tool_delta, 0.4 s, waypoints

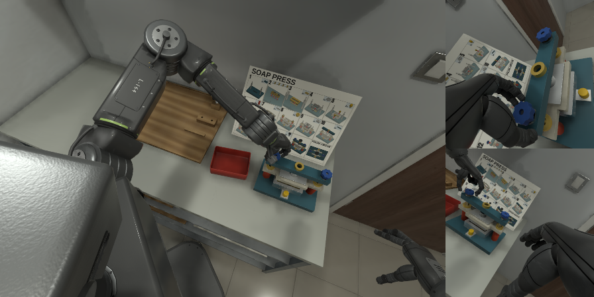R 375 502 53, -21 96 19, 31 -12 94, 81, tips 13 -10 103, 18 89 104, 3 90 105, -11 90 102, -24 88 86. L 199 583 359, -2 100 -1, -92 -2 -40, 44, tips 12 -11 104, 20 -68 105, 5 -68 105, -8 -33 55, -18 -33 49. Base. Camera 753, 3 83 55, 100 -4 0

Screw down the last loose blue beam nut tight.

R499499500500500500500t500500500 L501498498503501378499t500499500i500501500m500501500r499500500l500500501 B500500500
